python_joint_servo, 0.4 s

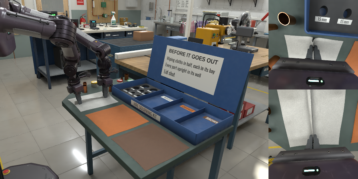R joints 79 5 -119 86 -55 -18 151, 423 35 15, 16 6 -98, 35 -94 0, 2. L joints 77 4 -116 43 -62 9 154, 583 91 15, 0 0 -100, 34 -94 0, 5. Torso joints 784. Base. Camera 368 -1142 562, 29 88 -37, 95 -30 3
right.servo_j([1.384, 0.079, -2.071, 1.504, -0.956, -0.309, 2.627])
right.gripper.move(0.002)
left.servo_j([1.340, 0.067, -2.017, 0.743, -1.082, 0.162, 2.692])
left.gripper.move(0.005)
torso.move(0.784)
base.move(0.000, 0.000, 0.000)

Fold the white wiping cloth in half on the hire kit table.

right.servo_j([1.383, 0.084, -2.069, 1.508, -0.956, -0.309, 2.626])
right.gripper.move(0.000)
left.servo_j([1.342, 0.074, -2.013, 0.756, -1.082, 0.157, 2.694])
left.gripper.move(0.006)
